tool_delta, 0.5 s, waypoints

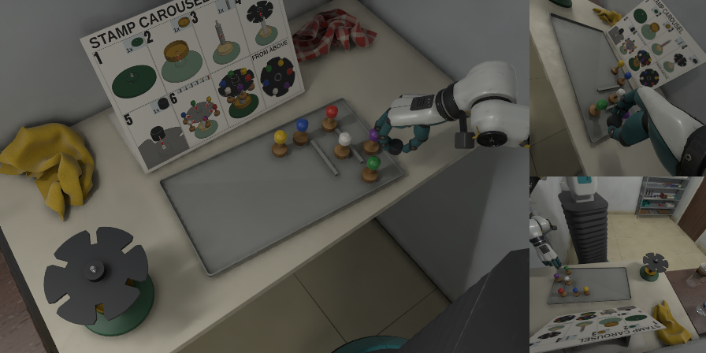R 277 789 556, 0 100 0, -94 0 35, 22, tips 15 28 124, 24 64 126, 6 66 125, -10 43 56, -22 42 51. Base. Camera 885, 1 85 52, 100 -2 0

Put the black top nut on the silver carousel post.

R505565470500500500485t501511497i499494499m501494498r500499501l500500500 B500500500
